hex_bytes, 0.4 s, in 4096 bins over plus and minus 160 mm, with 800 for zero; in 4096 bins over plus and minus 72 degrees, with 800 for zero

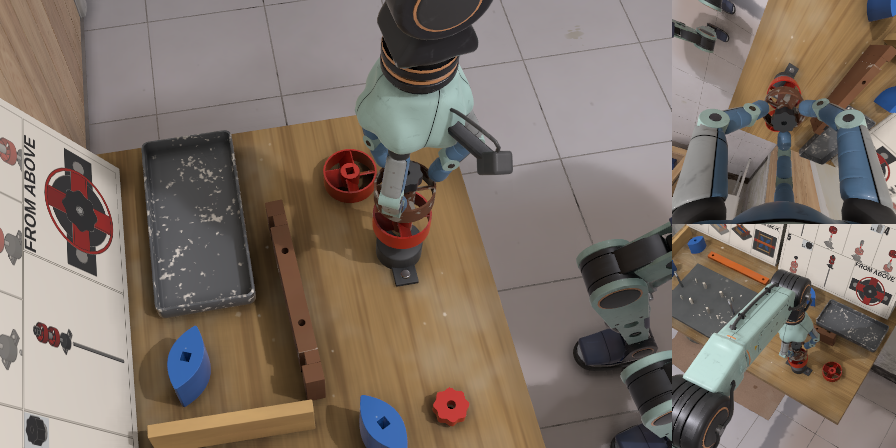R 58 679 456, 0 100 0, -98 0 -18, 40, tips 0 -28 146, 24 14 147, -25 15 147. Base. Camera 1684, -1 86 51, 100 1 0

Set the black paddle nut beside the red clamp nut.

8008008008047FCD34B6C800800800800800800800800800800800800
